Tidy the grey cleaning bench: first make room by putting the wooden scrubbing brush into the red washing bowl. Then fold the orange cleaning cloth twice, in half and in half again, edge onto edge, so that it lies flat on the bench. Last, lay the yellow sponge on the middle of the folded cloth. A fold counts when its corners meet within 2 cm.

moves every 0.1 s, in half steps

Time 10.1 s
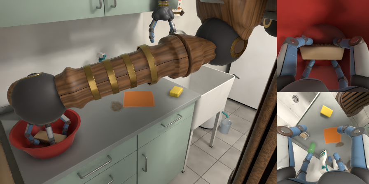C529 R536572550500600500423500436136t500418679i574500679m500574679r426500679e639517564 L397657424499600500586501550099t500560679i559500679m500441679r441500679e449552338

Rt500509500i488500500m500488500r512500500
Rt500509500i488500500m500488500r512500500
Rt500509500i488500500m500488500r512500500
Rt500511500i487500500m500487500r513500500
Rt500512500i487500500m500487500r513500500
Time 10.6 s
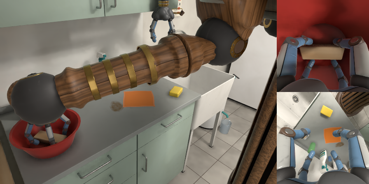C529 R536572550500600500423500436103t500433679i556500679m500556679r444500679e639517564 L397657424499600500586501550100t500560679i559500679m500440679r441500679e449552338

Rt500512500i489500500m500489500r511500500
Rt500513500i494500500m500494500r506500500
Rt500513500i496500500m500496500r504500500
Rt500503499i495500499m500495499r505500499
Rt500507498i487500496m500487496r513500496
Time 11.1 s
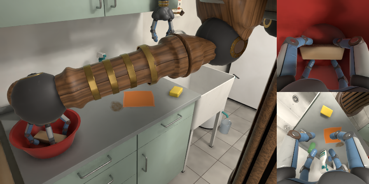C529 R536572550500600500423500436073t500451679i544500679m500544679r456500679e639517564 L397657424499600500586501550100t500560679i559500679m500440679r441500679e449552338

R504502498t500504500i500500499m500500499r500500499 L502490499
R503510496t500506499i496500499m500496499r504500499 L504472498499500498500
R503520492t500501501i507500502m500507502r493500502 L504448500
R502528490500498500500 L503422501e495460496
R501536488 L505404502e494448497
